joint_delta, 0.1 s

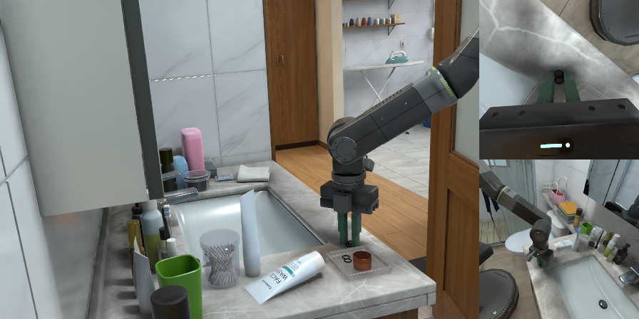R joints 76 44 78 0 58 -72, 126 -540 13, 0 1 -100, 8 100 1, 15. Torso joints 395. Camera 985 -260 440, -82 -52 -26, -52 85 -8

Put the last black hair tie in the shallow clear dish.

R501499499500502499485
